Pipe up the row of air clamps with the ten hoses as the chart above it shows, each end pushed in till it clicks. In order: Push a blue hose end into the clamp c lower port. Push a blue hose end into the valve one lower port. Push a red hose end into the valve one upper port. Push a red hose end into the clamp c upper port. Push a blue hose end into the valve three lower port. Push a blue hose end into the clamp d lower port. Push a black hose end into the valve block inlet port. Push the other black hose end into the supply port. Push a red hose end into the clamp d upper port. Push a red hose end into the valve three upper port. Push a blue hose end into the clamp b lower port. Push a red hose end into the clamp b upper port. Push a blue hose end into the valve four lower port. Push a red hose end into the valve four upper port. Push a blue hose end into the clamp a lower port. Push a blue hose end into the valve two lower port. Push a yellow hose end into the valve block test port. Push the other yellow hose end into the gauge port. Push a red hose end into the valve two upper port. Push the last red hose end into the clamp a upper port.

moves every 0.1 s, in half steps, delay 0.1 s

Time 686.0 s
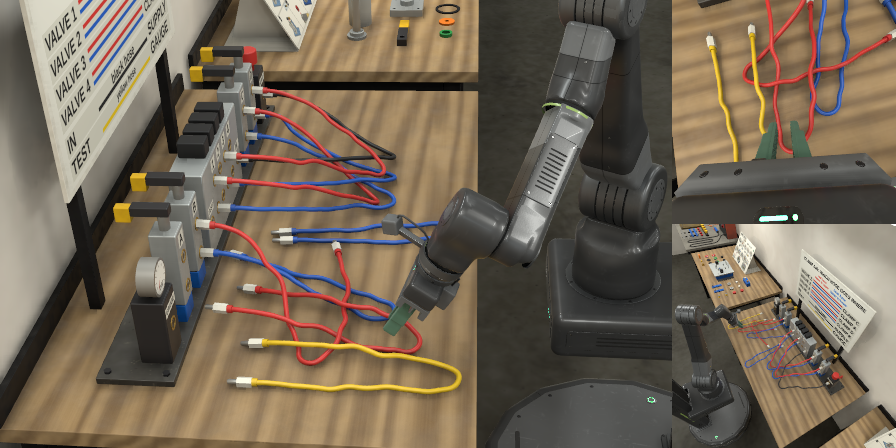C533 R508747556454587515530500595018e585636594

R499534496
R502526500
R502518502
hold
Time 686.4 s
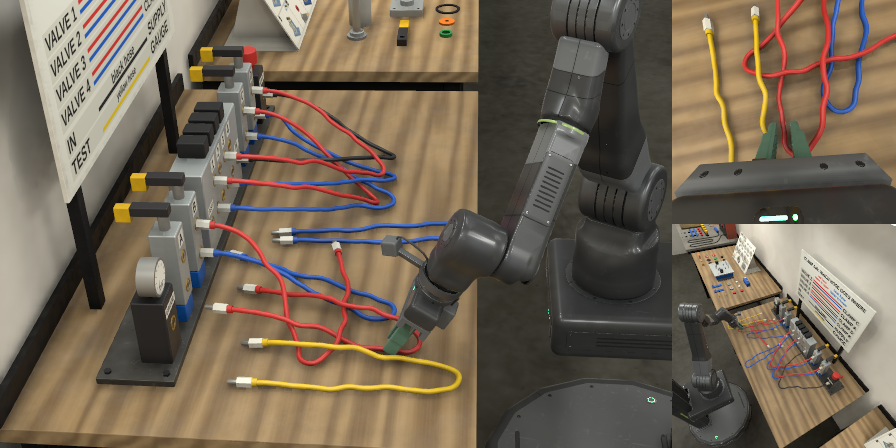C533 R508753555453587514529500596018e582638591

R500502502
hold
R500500502500500500482
hold
hold
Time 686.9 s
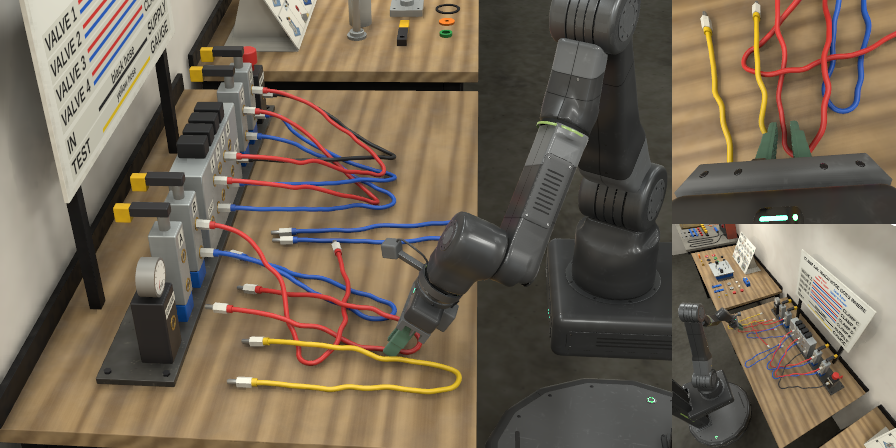C533 R508753555453587514529500596018e582638591

hold
hold
hold
hold
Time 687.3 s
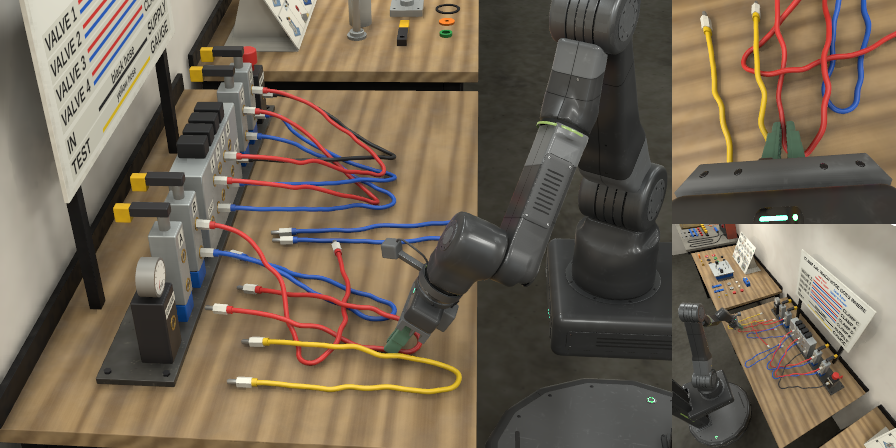C533 R508753555453587514529500596007e582638591

hold
R504486501
R508472501
R524462497
R542458494
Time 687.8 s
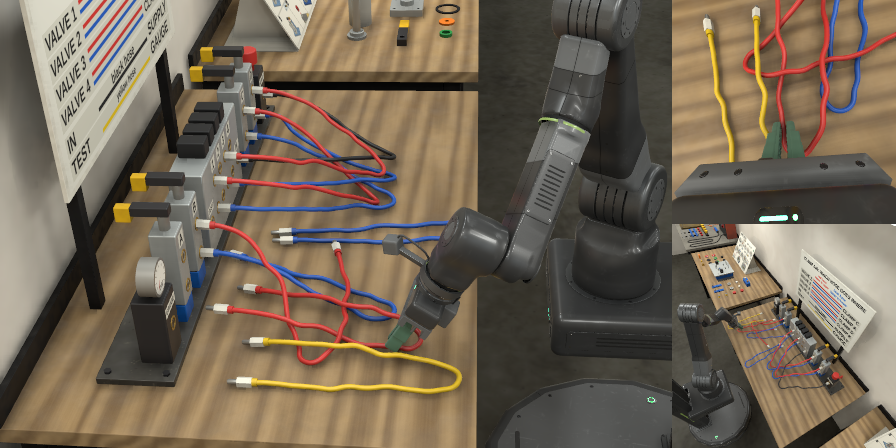C533 R509750555453587514529500596007e585636594

R563460491
R578464492
R578460494500498500500
R566448495500496500500
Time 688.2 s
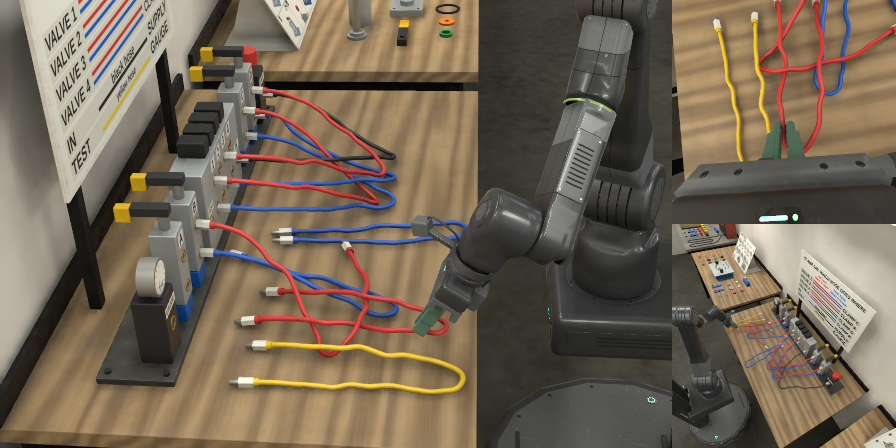C533 R523742553453587514528500596007e596631601

R547432502500494500500
R529422506500490498500
R513416510500488498500
R502412512500488500500
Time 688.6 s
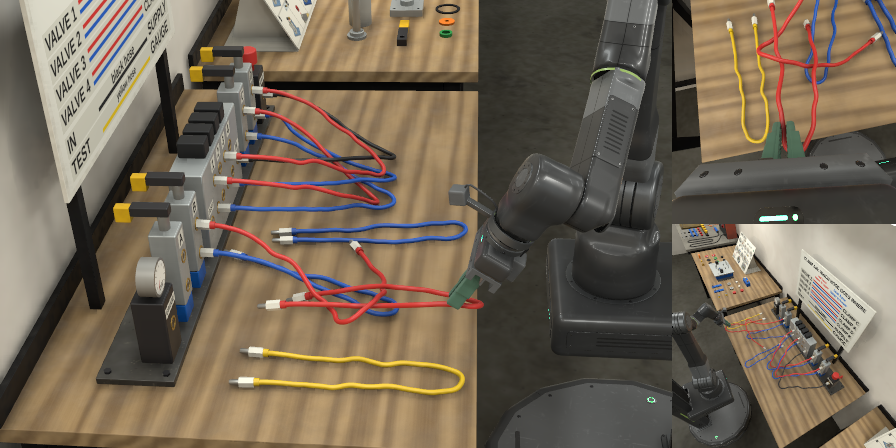C533 R532727554452587511522500598007e604628614

R494412515500488500500
R492412515500486500500
R494412515500486500500
R496412515500488502500
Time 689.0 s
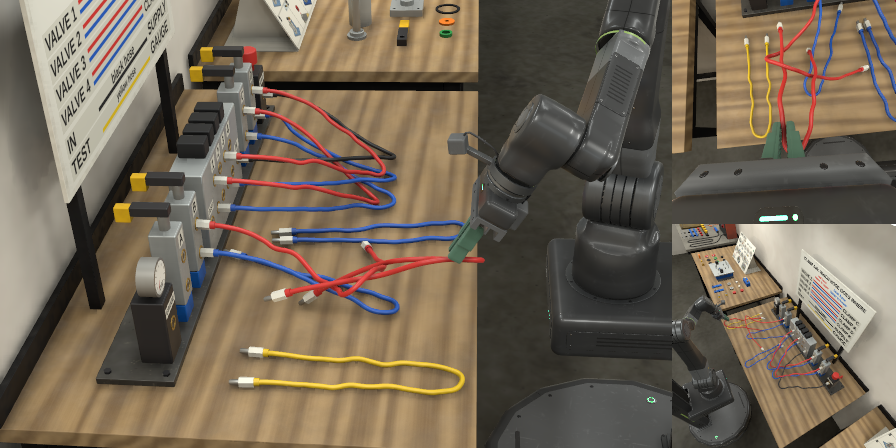C533 R531710556452587506514501599007e607627623

R498414512500488502500
R499416510502486500500
R499424508502488500500
R499438508500490500500
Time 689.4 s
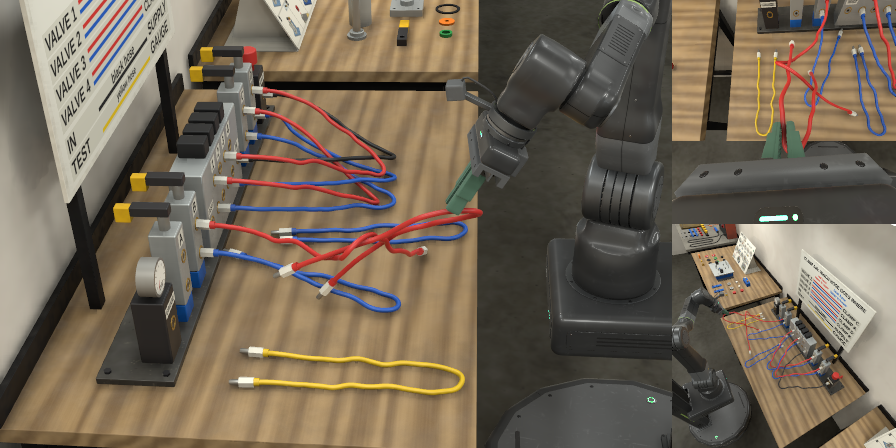C533 R530690559451587501502500600007e612627633

R499456506
R499470506500496500500
R501484504
hold
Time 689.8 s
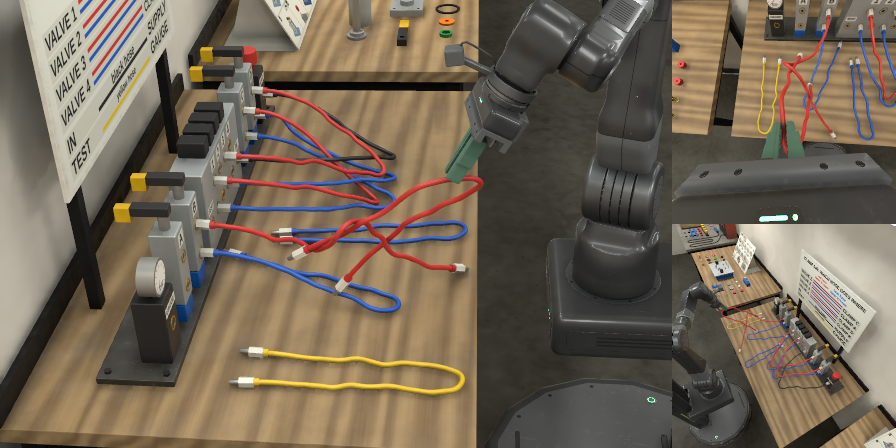C533 R530681560451587499498500600007e613627635

R500500502500500502500
hold
hold
R500498500
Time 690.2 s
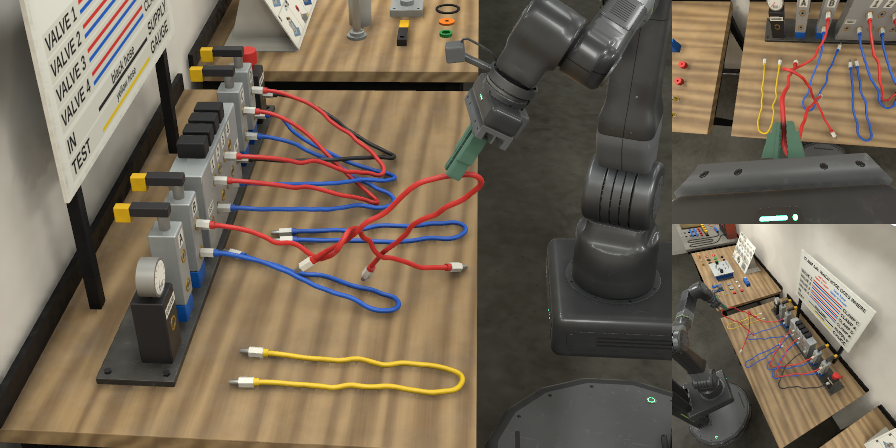C533 R530681560451587499498500600007e613627635

hold
hold
hold
hold
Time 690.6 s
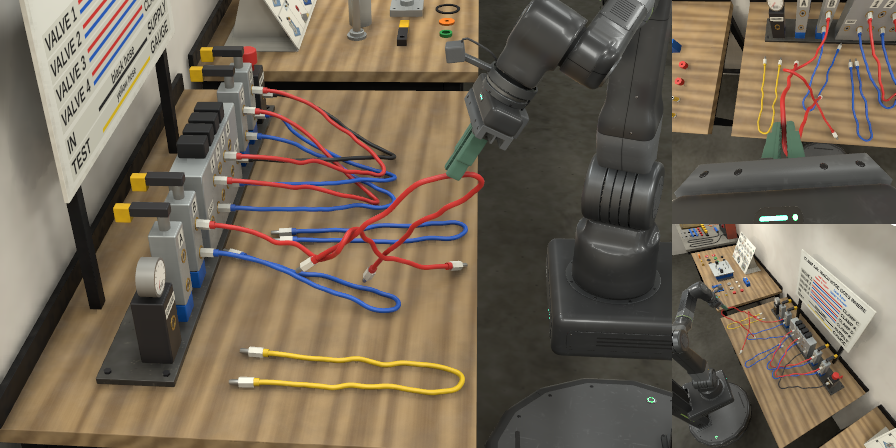C533 R530681560451587499498500600007e613627635

hold
R497498494499498496500
R496498484499496490500
R494496473500494484500
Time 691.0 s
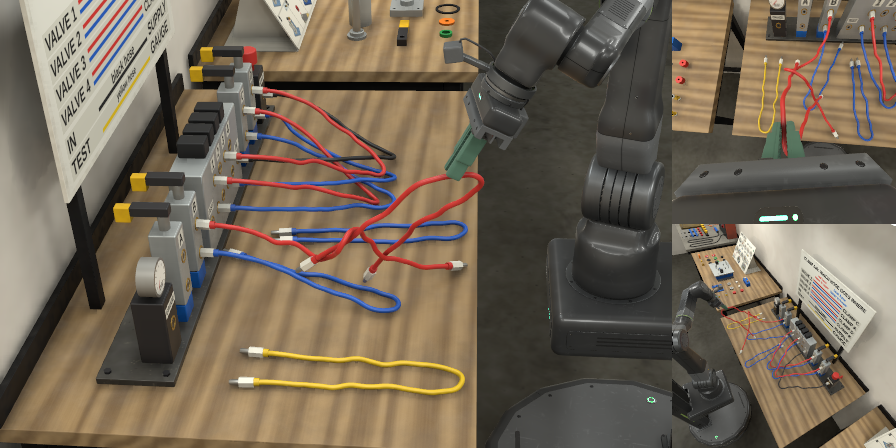C533 R530681558454589498496500600007e612627633

R493492465501492478500
R493488461501490476500
R494486458501490476500
R495486460503490475500
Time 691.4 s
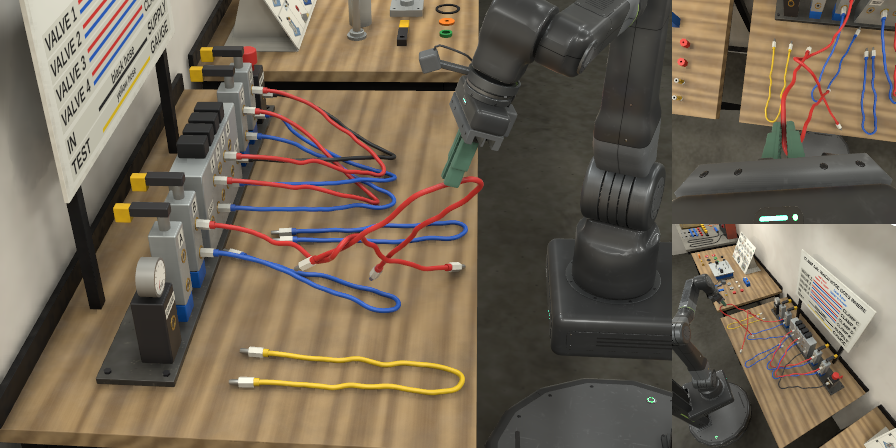C533 R529679551468595497491500600007e608627625

R491488461502490473500
R491488463503490475500
R493488467503492477500
R495492476502494484500
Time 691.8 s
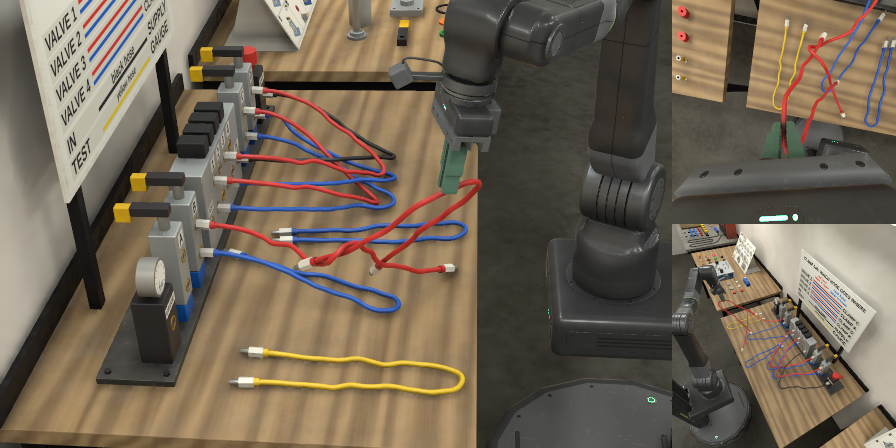C533 R527677541488599498483500599007e597629610

R496496484501496490500
R499496494501498494500
hold
R500498502
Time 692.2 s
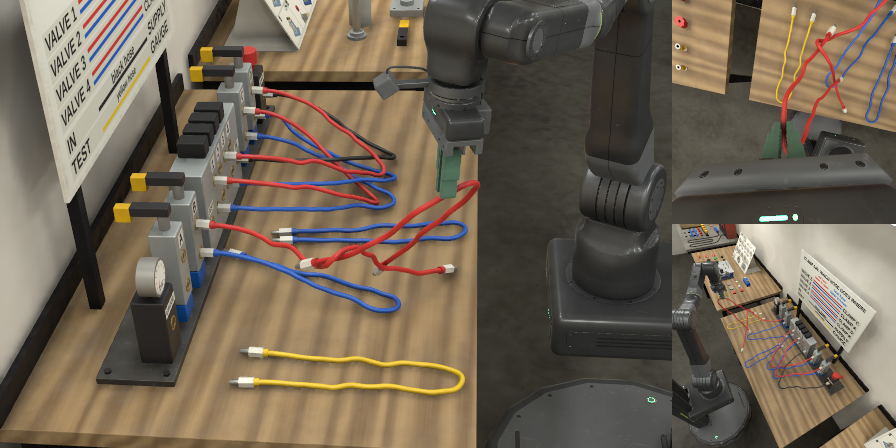C533 R526676539494600499481500598007e594630606

hold
hold
R507496491
R513494478500504500500
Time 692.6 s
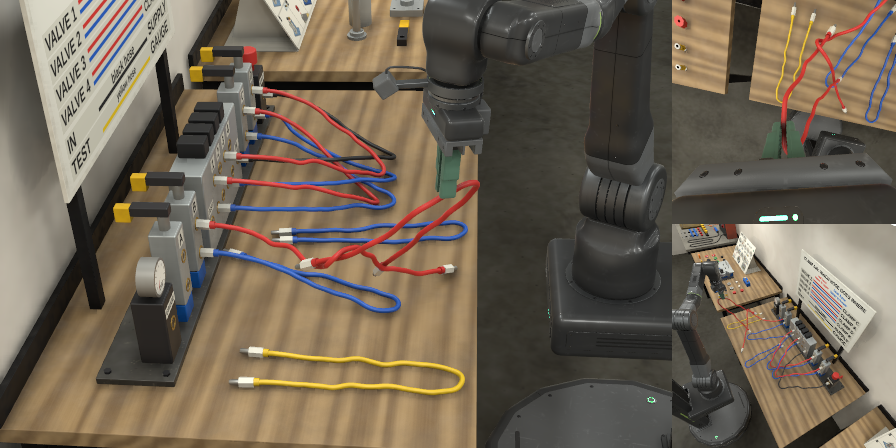C533 R526676538494600499481500598007e594631605

R518490465500506500500
R519488459498506500500
R518486457498508500500
R518488455498508500500
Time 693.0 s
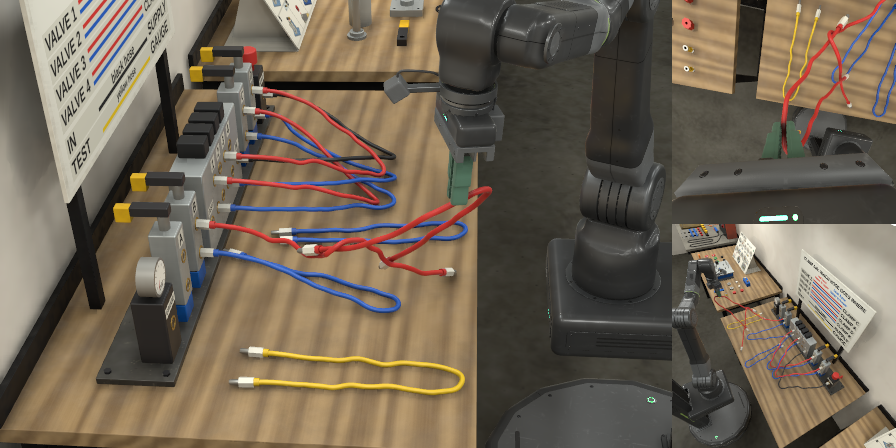C533 R530674530494600499487500599007e593632600

R516488453500506500500
R518490455500506500500
R518492455498508500500
R520492457498508500500
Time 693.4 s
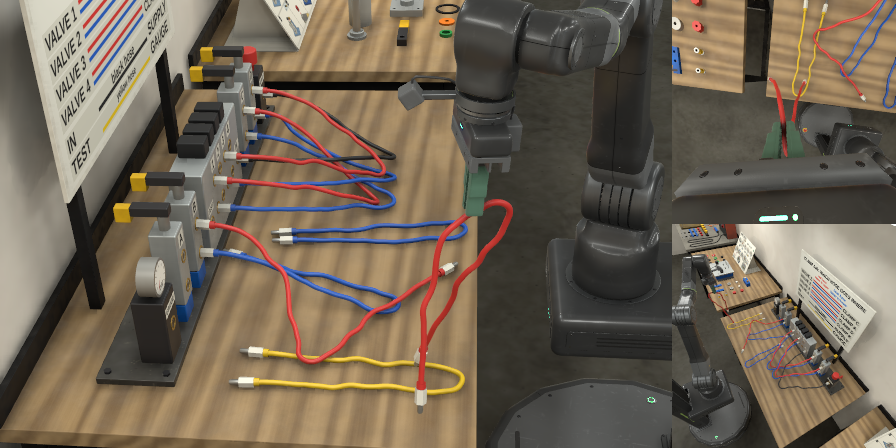C533 R534672519494600499492500600007e592635592

R520490457500508500500
R518490457500508500500
R514492466
R511494478500504500500
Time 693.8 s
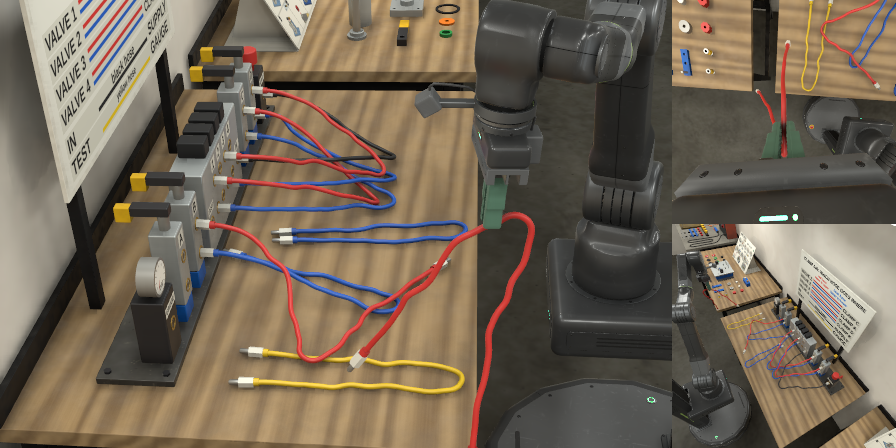C533 R538670510494600500497500600007e591638585

R507496489
hold
hold
hold
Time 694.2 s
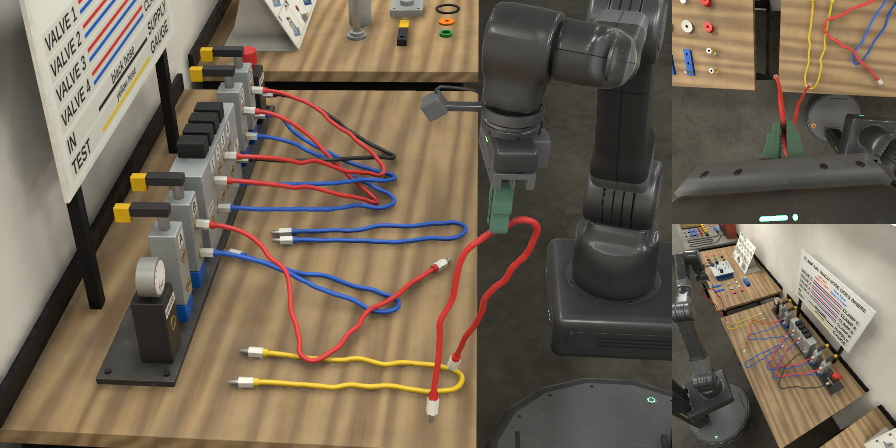C533 R538670508494600500498500600007e591639583

hold
hold
hold
hold
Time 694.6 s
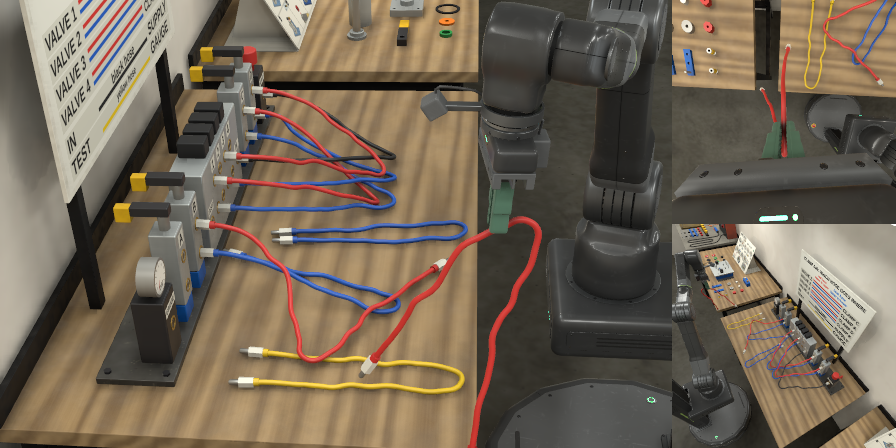C533 R538670508494600500498500600007e591639583

hold
hold
hold
hold
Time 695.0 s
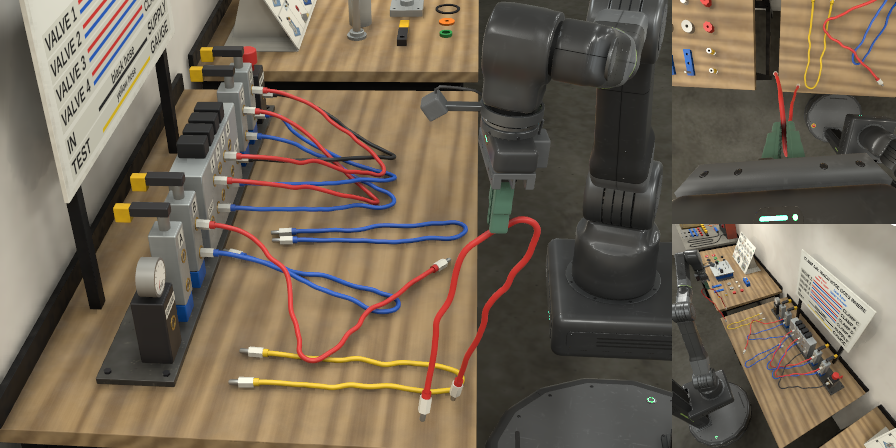C533 R538670508494600500498500600007e591639583

hold
hold
hold
R500498514500498500500
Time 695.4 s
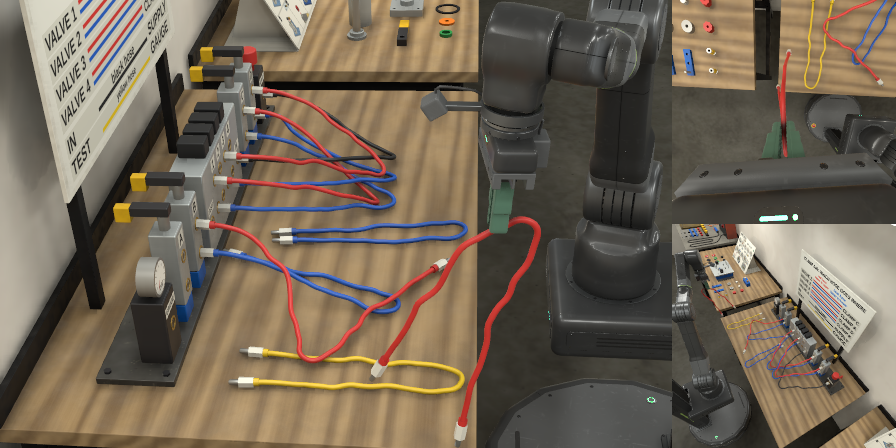C533 R538670508494600500498500600007e591639583

R498500529500496500500
R493500549500492500500
R486502564500488500500
R481500583500486500500
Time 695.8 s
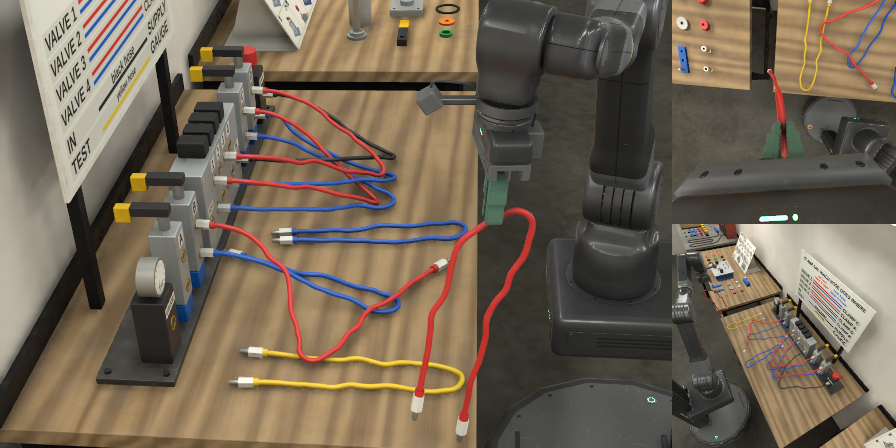C533 R537671518494600500492500600007e593635592

R479496598500484500500
R480496608500482500500
R483500613500480500500
R483498613500480502500
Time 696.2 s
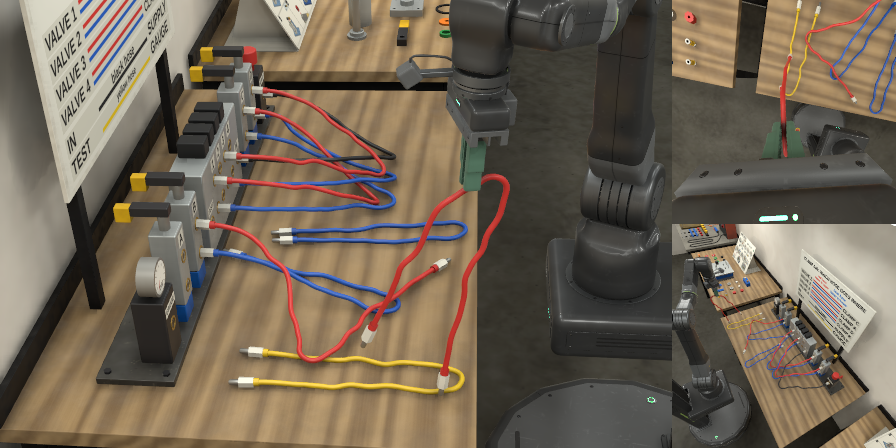C533 R533671536494600499481500598007e596631604

R481496614500480502500
R483496613502480502500
R485498615502478500500
R489500614500476502500
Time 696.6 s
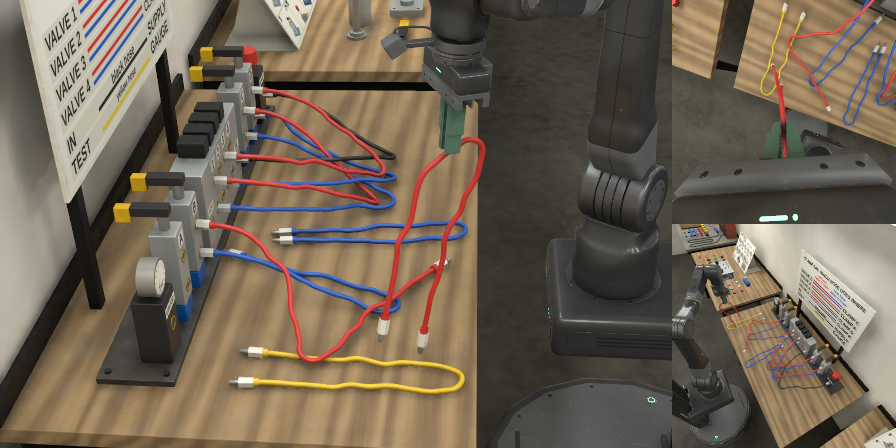C533 R529671560494600498466500594007e602627619

R493500614500476502500
R501498613500476502500
R503498613500474502500
R503500613500472502500
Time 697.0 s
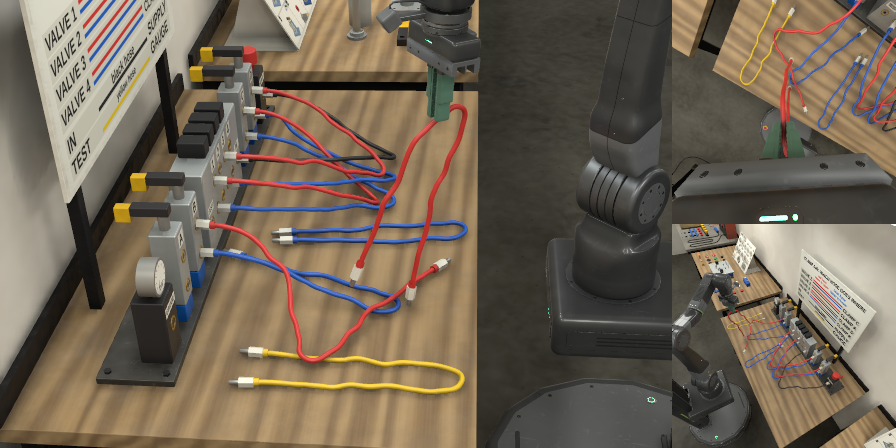C533 R528671585494600496449501586007e611626630

R499502611500472502500
R499500611500472502500
R501500613500474502500
R505502610500474502500
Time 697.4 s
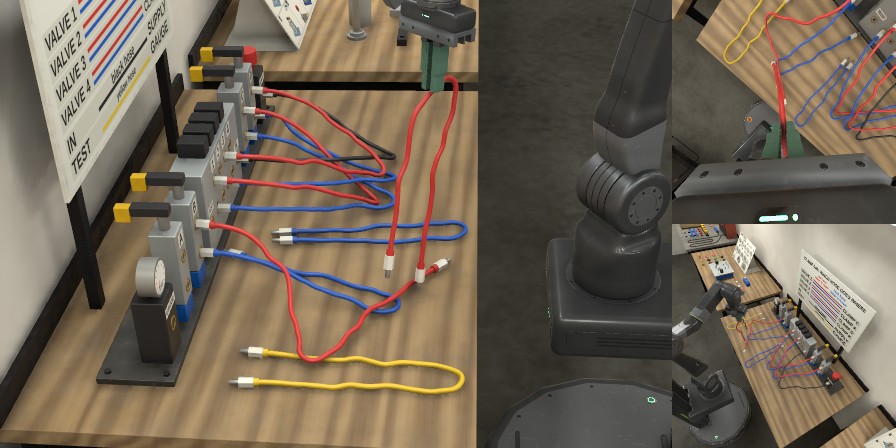C533 R528671612494600493431501572007e621627634

R507506608500474502500
R510510606499474504500
R514512605499476504500
R516516605497476504500
